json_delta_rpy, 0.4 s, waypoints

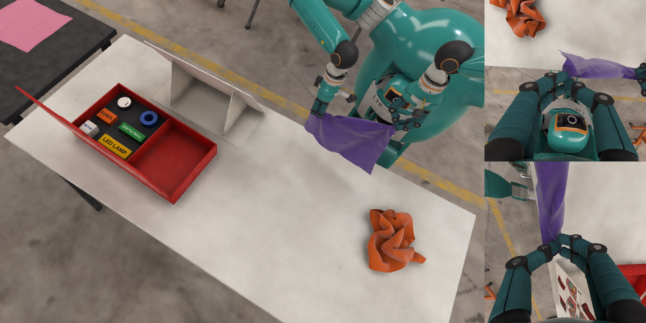R 361 -151 208, 7 1 -100, 97 25 7, 0, tips 0 -16 143, 12 -4 144, -12 -3 145. L 304 62 318, 6 2 -100, 25 -97 0, 0, tips 0 6 145, 12 -3 146, -12 -4 146. Base. Camera 1015 85 1041, -37 -29 -88, -70 71 6

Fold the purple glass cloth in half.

{"right": {"position": {"x": 30.9, "y": 6.0, "z": -32.3}, "rotation": {"roll": 0.4, "pitch": -1.3, "yaw": 0.0}, "thumb": {"thumb_x": 0.0, "thumb_y": 23.7, "thumb_z": -12.0}, "index": {"index_x": 0.0, "index_y": -16.4, "index_z": -10.2}, "middle": {"middle_x": 0.0, "middle_y": -17.5, "middle_z": -10.4}}, "left": {"position": {"x": 45.0, "y": 13.2, "z": -32.9}, "rotation": {"roll": 0.4, "pitch": -1.4, "yaw": -0.4}, "thumb": {"thumb_x": 0.0, "thumb_y": -28.4, "thumb_z": -18.7}, "index": {"index_x": 0.0, "index_y": 20.5, "index_z": -11.8}, "middle": {"middle_x": 0.0, "middle_y": 21.6, "middle_z": -12.1}}, "base": {"forward": 0.0, "left": 0.1, "turn_left": 0.0}}
